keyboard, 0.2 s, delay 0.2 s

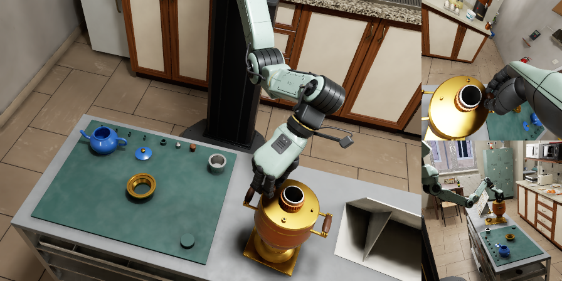R 184 806 520, 0 100 -1, -80 -1 -60, 14, tips 20 37 149, 31 70 150, 8 70 150, -13 51 67. Base. Camera 1093, 3 77 64, 100 -4 0

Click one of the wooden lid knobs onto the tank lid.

> f1 s1 x13
